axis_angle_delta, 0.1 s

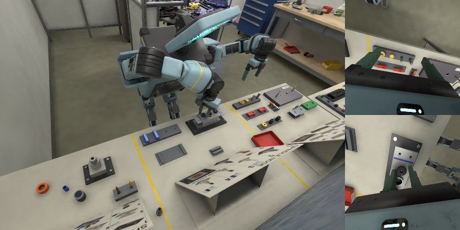R 404 27 95, -1 0 -100, -88 -47 1, 31. L 299 454 161, 0 -1 -100, -1 100 -1, 110. Base. Camera 844 -456 734, -57 37 -73, 46 88 8

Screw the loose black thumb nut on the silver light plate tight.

right position: 0.2 -0.1 0.0; rotation: 0.00 0.00 1.00 29.0
left position: 0.1 0.0 0.0
base: 0.0 0.0 0.0
